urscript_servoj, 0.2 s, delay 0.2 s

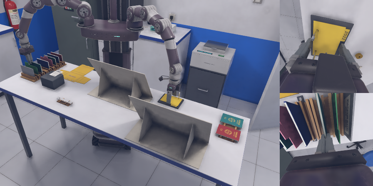R joints 71 61 22 69 6 32 34, 215 -607 98, 3 8 -100, 94 -35 0, 5. L joints 41 76 17 58 0 29 27, 416 495 29, 0 0 -100, 93 -37 0, 94. Torso joints 855. Base. Camera 1700 409 915, -82 -8 -56, -12 99 3
servoj([1.2458, 1.0573, 0.3792, 1.2094, 0.1027, 0.5616, 0.5982]) # right
rq_move(242) # right
servoj([0.7141, 1.3227, 0.3000, 1.0207, 0.0066, 0.5023, 0.4666]) # left
rq_move(0) # left
set_torso([0.855])
set_base([0.000, 0.000, 0.0000])

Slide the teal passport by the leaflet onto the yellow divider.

servoj([1.2446, 0.8578, 0.3701, 1.3333, 0.0918, 0.6481, 0.6130]) # right
rq_move(254) # right
servoj([0.7143, 1.0856, 0.3537, 1.2110, 0.0399, 0.4972, 0.4108]) # left
set_base([0.000, 0.000, 0.0004])
